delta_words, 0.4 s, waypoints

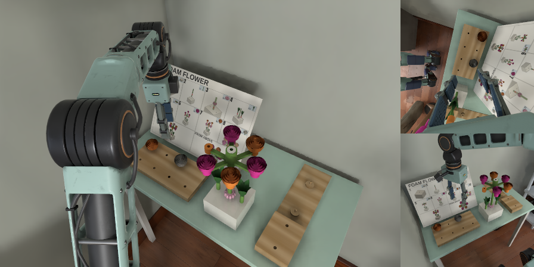R -134 583 589, 0 100 -1, 6 1 100, 61. Base. Camera 842, -4 73 68, 100 6 0

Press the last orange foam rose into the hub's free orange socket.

R left 57 down 71 away 64 tipaway 1 ccw 6 open 5 B500500500
